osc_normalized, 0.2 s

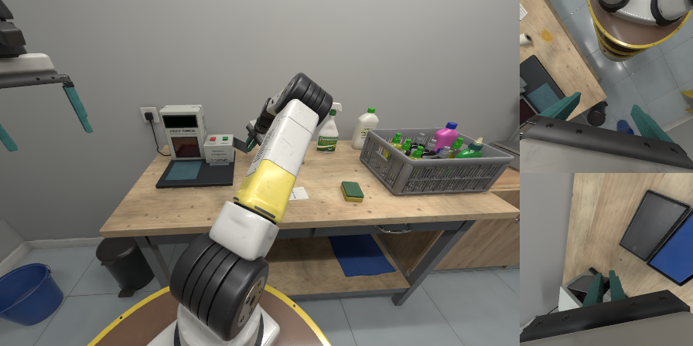R 559 -699 74, 56 1 -83, -83 7 -56, 14. L 508 -71 357, 0 0 -100, 0 100 0, 110. Camera -77 -69 521, 55 -62 -56, -75 -66 0

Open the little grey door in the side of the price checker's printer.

[0.004, 0.001, -0.006, 0.005, 0.004, 0.010, 0.01, 0.000, 0.001, 0.000, 0.000, 0.000, 0.000, -1.00]
